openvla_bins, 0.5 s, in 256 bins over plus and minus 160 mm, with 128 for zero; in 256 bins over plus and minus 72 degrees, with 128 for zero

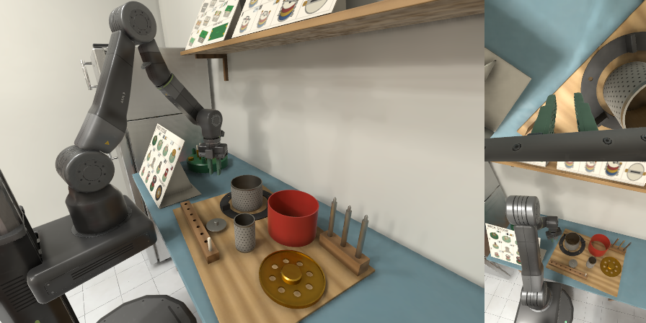R -115 43 941, 4 92 39, 97 6 -24, 24. Base. Camera 520, -4 -92 -39

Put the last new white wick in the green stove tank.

134 173 42 128 128 128 55 128 128 128
